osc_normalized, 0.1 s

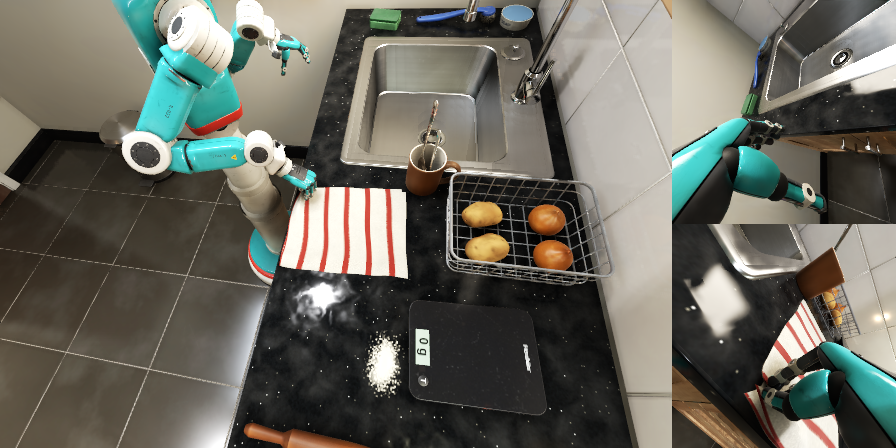R 88 -317 12, -4 -9 -100, 71 -70 3, 1, tips 10 18 82, 12 29 81, 4 28 83, -9 28 81, -18 30 72. L 253 -24 111, 0 0 -100, -100 0 0, 63, tips 10 8 81, 14 -69 82, 3 -70 83, -8 -70 80, -19 -69 68. Camera -58 -731 625, 21 43 -88, 81 -58 -9

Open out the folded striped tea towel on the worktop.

[0.008, -0.015, 0.028, 0.003, -0.014, -0.028, 1.00, 0.000, 0.000, 0.000, 0.000, 0.000, 0.000, 0.000, 0.000, 0.000, 0.000, 0.000, 0.000, 0.000, 0.000, 0.000, 0.000, 0.000, 0.000, 0.000, 0.000, 0.000, -1.00, 0.000, 0.000, 0.000, 0.000, 0.000, 0.000, 0.000, 0.000, 0.000, 0.000, 0.000, 0.000, 0.000, 0.000, 0.000]
